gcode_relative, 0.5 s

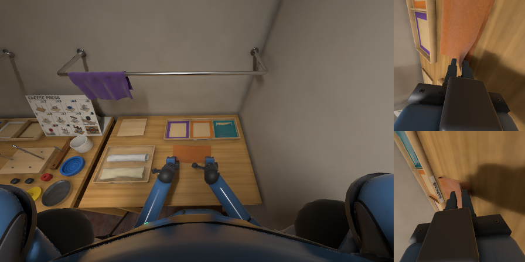R 458 -87 36, 70 -2 -71, -71 3 -70, 16. L 465 134 37, 71 -2 -71, -71 3 -71, 16. Base. Camera 105 -2 832, 59 -2 -81, -3 -100 0

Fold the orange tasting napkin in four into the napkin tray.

T1 G91 G1 X1.3 Y10.1 Z16.4 A-4.3 B5.7 C12.0 S18.5
T2 G91 G1 X-12.9 Y-4.8 Z17.7 A-8.3 B1.6 C9.5 S18.6
